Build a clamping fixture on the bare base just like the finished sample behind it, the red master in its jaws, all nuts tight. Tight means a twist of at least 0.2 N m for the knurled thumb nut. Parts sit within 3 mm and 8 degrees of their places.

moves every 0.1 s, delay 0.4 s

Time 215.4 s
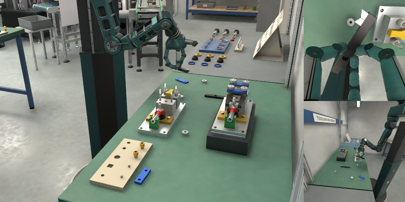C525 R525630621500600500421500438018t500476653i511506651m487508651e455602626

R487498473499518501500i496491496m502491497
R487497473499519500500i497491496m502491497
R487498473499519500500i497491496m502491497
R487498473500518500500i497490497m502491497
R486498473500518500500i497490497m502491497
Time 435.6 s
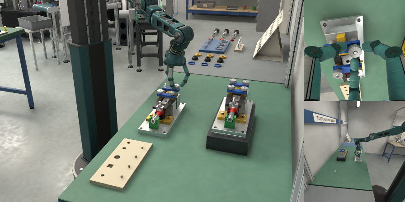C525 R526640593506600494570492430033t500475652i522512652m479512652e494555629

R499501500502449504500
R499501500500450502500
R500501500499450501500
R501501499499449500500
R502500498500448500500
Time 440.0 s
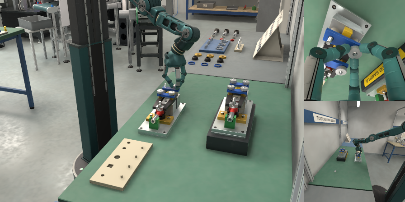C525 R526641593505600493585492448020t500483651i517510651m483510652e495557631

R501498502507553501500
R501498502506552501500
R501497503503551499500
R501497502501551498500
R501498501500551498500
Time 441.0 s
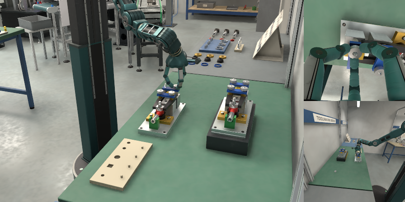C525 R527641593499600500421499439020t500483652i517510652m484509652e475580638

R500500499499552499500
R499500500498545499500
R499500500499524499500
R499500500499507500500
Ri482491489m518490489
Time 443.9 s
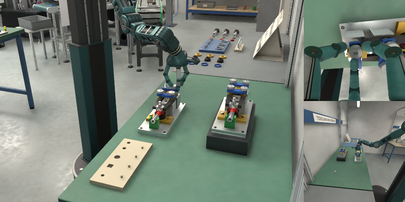C525 R526640593500600499431499427034t500475652i522513653m478513652e478575634

R499498500495448499500
R499499500495449500500
R499500500496448502500e514499512
R500500500497448503500
R500500500499449504500e512502513
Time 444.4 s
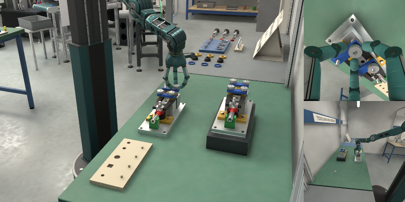C525 R526640593504600496520495402034t500475652i522513653m478513652e490556626

R499501500500448505500e510509515
R499501500501448506500
R498502500502449505500
R499501499501449503500
R499501500500450501500
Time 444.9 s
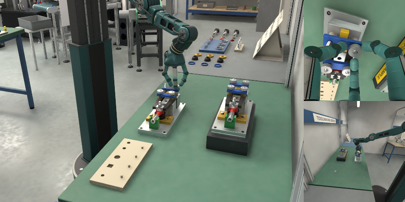C525 R526640592505600496592494462034t500475652i522513653m478513652e496557633

R501500499499450500500
R502500498499449500500
R502501499500448500500
R502501499500448500500
R502500499499448500500
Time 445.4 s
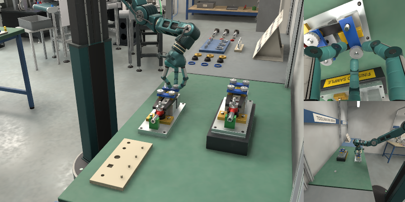C525 R525640592501600500584499554034t500475652i522513653m478513652e489577646

R502500499499448499500
R500502501500448499500
R499502502500454500500
R499502502499472500500
R499502502
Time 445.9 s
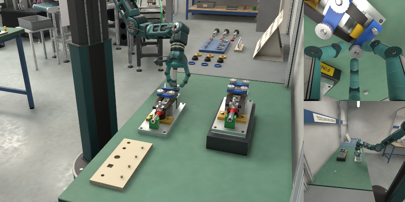C525 R527640591500600500502500600034t500475652i522513653m478513652e477589654

hold
R500501501
hold
R500500500501500500500
hold
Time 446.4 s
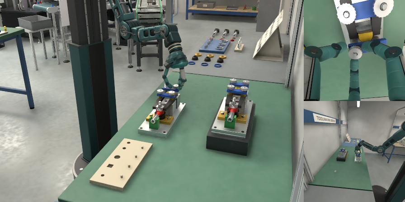C525 R526641592500600499451501587034t500475652i522513653m478513652e472592655

hold
Rt500502501i497498500m502499501
Rt500504501i495497500m504498501
Rt500504500m504498500
Rt500501499i499499499m502499499
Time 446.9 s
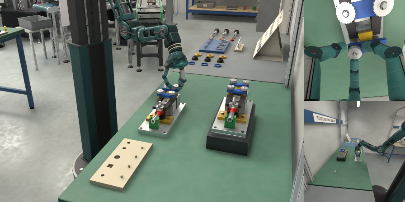C525 R526641592500600500451500587034t500475652i522513653m478513652e472591655

Rt500506498i493496497m507496497
Rt500511496i486492493m514492493
R500500500t500516493i480488489m520488489
Rm520489489
R500499499500505500500i481489489
R500498497500524500500
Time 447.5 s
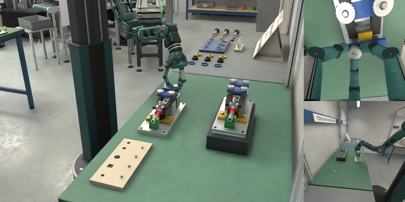C525 R526641592500600500451500587023t500481652i517510652m483510652e472591655

R501497496500542500500
R500497496499550500500
R499497497499552500500
R498497498499553500500
R498498499500553500500
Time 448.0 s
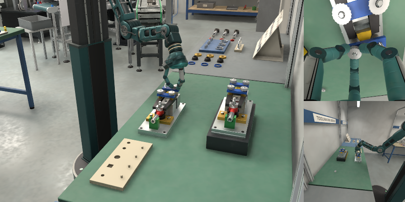C525 R526641592500600501473499596020t500482651i516509652m483510652e476590654

R496497500500553501500
R495497501500552501500
R496497501500550501500
R496497501501549500500
R497498501500550498500
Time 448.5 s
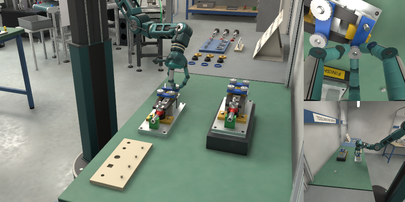C525 R526641592501600500564499577020t500483651i516509652m483510652e488579648

R498498500498551496500
R498498501498553495500
R499497501499553494500
R499497501502552495500
R499498500504552496500e488496487
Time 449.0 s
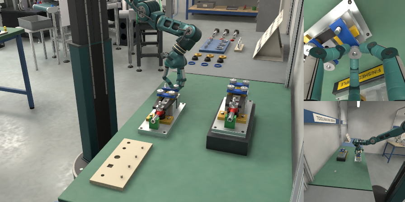C525 R526641593503600497600497494020t500483651i516509652m483510652e496560635

R500498500505553497500e486500488
R500498501505552498500t500512494i480490488m520490488
R500498502506553500500i480490488m520490488
R500498502507552501500i480490488m520490488
R501498503505551501500i479490488m519490489
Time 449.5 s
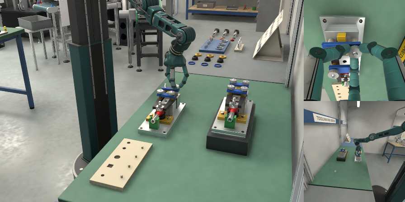C525 R526641593505600493551491414020t500483651i517510652m484509652e491558628

R500497503502549499500i479490488m519490489
R501497503501549498500i480490488m520490489
R502498501501551499500i479490488m519491489
R502498500500552499500i479490488m519491489
R502498499499553498500i480490489m520491489
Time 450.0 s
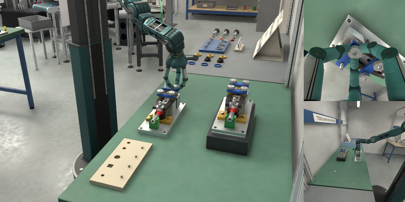C525 R526641593499600499458499409020t500483651i517510652m484509652e481572632

R503498498499553498500i480490489m520491489
R503498498499552499500i480490489m520491489
R502499499499552499500i480490488m520490488
R499500500499551499500i480490488m520491488
R499500500499537499500i480490488m520491488
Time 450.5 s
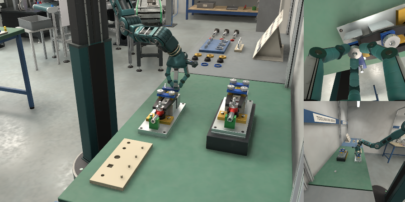C525 R527641592499600500402499482020t500482651i516509652m484509652e472587645

R500500500499516499500i480491489m520491489
Ri480490489m520491489
R500500500i480490489m520491489
Rt500512494i482491490m518492490
Rt500505498i492496496m508496496
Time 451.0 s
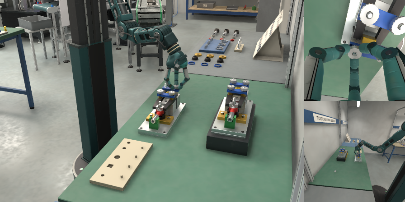C525 R527641592500600500419500559020t500482651i516509652m484509652e470592653

Rt500499500i500500501m500500501
Rt500499500i501500500m499500500
Rt500498500i501501500m499501500
Rt500498500i501501499m499501499
Rt500497500i502501500m498501500
Ri502501500m498501500
hold
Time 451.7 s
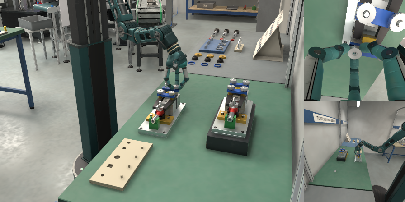C525 R526641592501600500420501559025t500480652i518511652m482511652e470592653

Rt500499500i502501500m498501500
Rt500498500
R501498499500485501500
R503496499500463501500
R503496499500451500500
R501498500500449499500
R499500501501448499500i501500500
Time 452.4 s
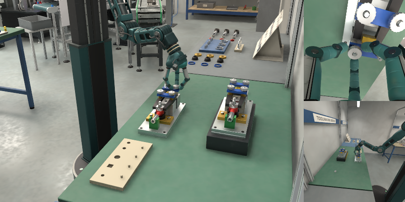C525 R526641592500600500418500557032t500476652i521512652m479512652e470592652

R499500502501447500500
R499499503500448500500
R498499503500448500500
R498500502500449500500
R499500501500450500500
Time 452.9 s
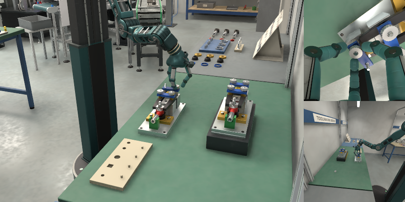C525 R527640593500600500405500470033t500475652i522512652m479512652e474583641

R499499500499450500500
R500498499497449499500
R500498499495448498500
R499499500495448499500
R499499500495448501500
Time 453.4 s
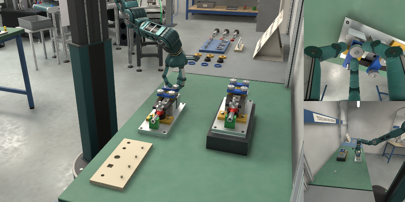C525 R526640594501600499470499405033t500475652i522513652m479512652e484566629

R499499500496448502500
R499501500498449504500
R499501500500449505500
R500500499501448505500
R499502500502448505500
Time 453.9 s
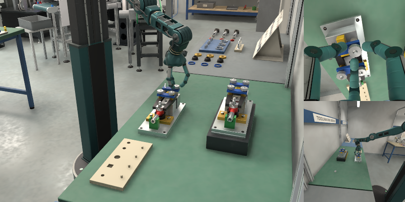C525 R526640593506600494562491422033t500475652i522513652m479512652e493557630

R498501500501448504500
R499500500500450502500
R500501500500450501500
R502501498499449500500
R503501498499448500500
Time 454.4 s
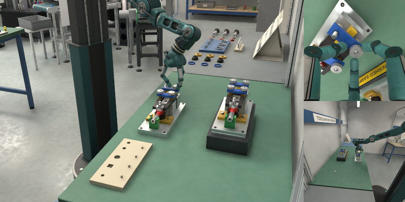C525 R525640592501600500600499507033t500475652i522513652m479512652e494567639

R502500499500448500500
R502500499500448500500
R501500499499448499500
R501501500500449499500
R500502501500449500500
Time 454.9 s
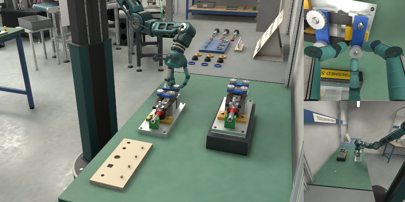C525 R526640592500600500551500586033t500475652i522513652m478512652e484584651

R500503502499460500500
R499504502499480499500
hold
R499501501
hold
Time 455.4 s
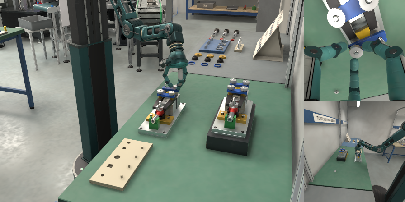C525 R527641592500600500460500591033t500475652i522513652m478512652e473591655

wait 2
Rt500503500i496498500m504498500
hold
Rt500503500i496498500
Rt500503501i496498500m503498500
Rt500503501m499500500
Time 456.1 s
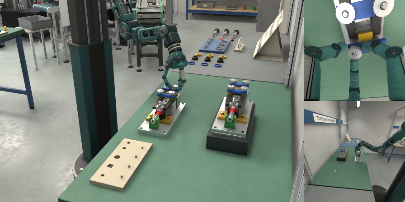C525 R526641592501600499451501587033t500475652i522513652m479512652e472592655

R500500500t500501500i497498499m503498499
Rt500505497i491495495m510494495
Rt500509495i486492492m515491492
R500499499500512500500m514492493
R501497497501532500500
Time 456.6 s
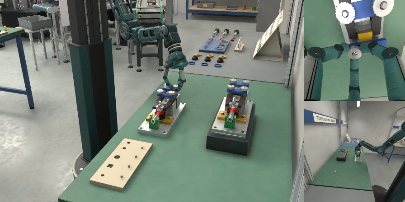C525 R526641592501600499451501587025t500480653i518510653m481511652e472592655

R501496496501547500500
R500497497499552500500t500509495i486492492m516491491
R499497498499552500500t500510495i483490491m518490490
R498497498499552501500t500511495i482490490m519489489
R497497499500553501500
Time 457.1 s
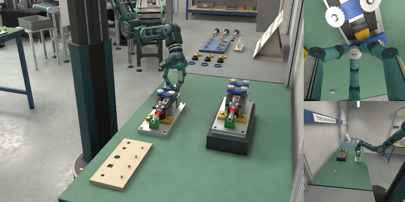C525 R526641592500600501489499599021t500482651i516509652m483510652e476590654

R496496500500553500500
R495496501500551501500
R496497501501550501500
R496497501500549500500
R497497501499550497500
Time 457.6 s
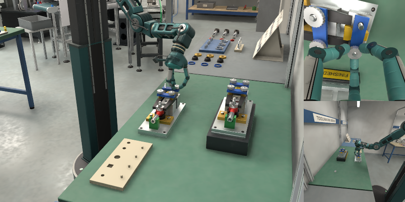C525 R526641592501600500576499565021t500482651i516509651m483510652e488579647

R498497501498552495500
R498497501499553495500e499473479
R498497501500553495500
R499497501502553495500e489493485
R499497501504552496500
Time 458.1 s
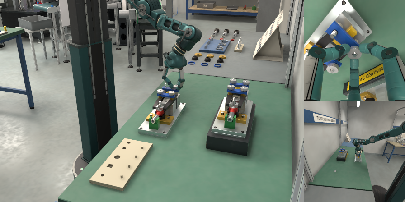C525 R526642593504600495597495477021t500482651i516509652m483510652e496561635

R500498501505552497500
R500498501506553499500t500510495i481490489
R500497503507553501500
R500497503506552501500
R500497503504551500500
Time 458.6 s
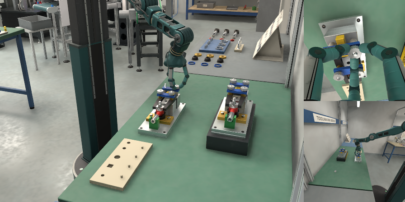C525 R526641593504600493535492406020t500482651i517510652m484509652e491557627

R500497503501550499500
R501498502500551498500
R502498501500552498500
R502498500500552498500
R503498499500552498500
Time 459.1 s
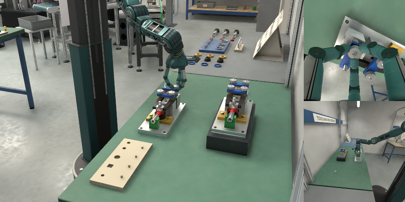C525 R526641593499600499443499418021t500482651i517510652m484509652e480573633

R503497498500553499500
R502498498499553499500
R500499499498552499500
R499500500498545499500
R499500500499526499500
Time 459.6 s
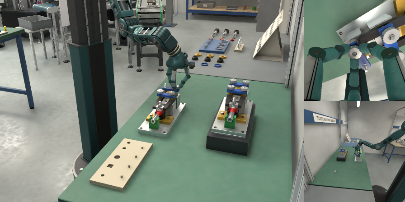C525 R527641592499600501400499501020t500482651i516509652m484509652e471587646

R500500500499509499500
R500500500
hold
Rt500507497i488493493m513493493
Rt500502500i497498499m503498499
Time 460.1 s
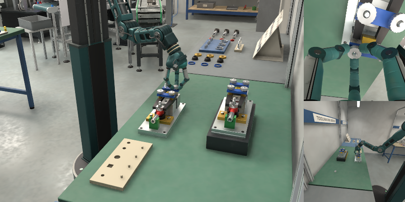C525 R526642592501600500420501560020t500482651i516509652m484509652e470592653

Rt500499500i501500500m499500500
Rt500499500i501501500m499501500
Rt500498500i501501500m499501500
Rt500498500i502501500m498501500
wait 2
Rt500499500i502501500m499501500
Rt500498500
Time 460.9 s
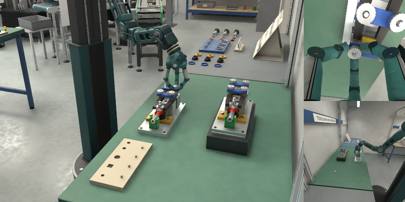C525 R526642592501600499420501560028t500478652i519511652m481511652e470592653

R500499500500493500500i502501500m498501500
R502497499501473501500t500498500
R504495499501455501500
R502496499500448500500t500499500
R500498501500447499500t500499500
R499499502500446499500t500499500
R499499503500446500500t500500501
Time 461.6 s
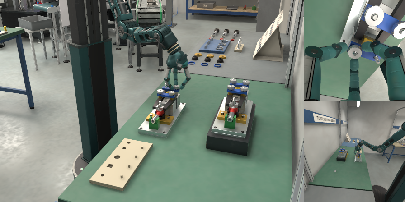C525 R527641592499600500404499527033t500476652i522512652m478512652e471590649

R498500504501446500500
R498500504501447500500
R499499501500450500500
R499499500500452500500
R499499499498451499500
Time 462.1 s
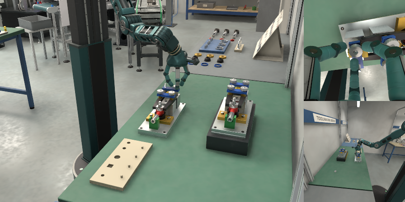C525 R527640594500600499426500433034t500475652i522513652m478513652e476579637

R499499499495449498500
R499499499494447499500
R499499500494446500500
R500498500496446502500
R499500500497447504500
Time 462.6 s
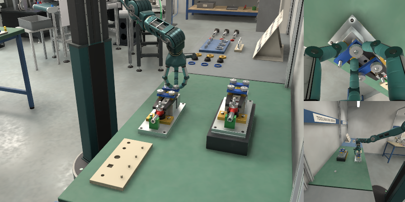C525 R526640593503600496511496401034t500475653i522513652m478513652e488560627

R500500499499447505500
R499502500501447506500
R499501499502449505500
R498501500502452504500
R499501500501452502500
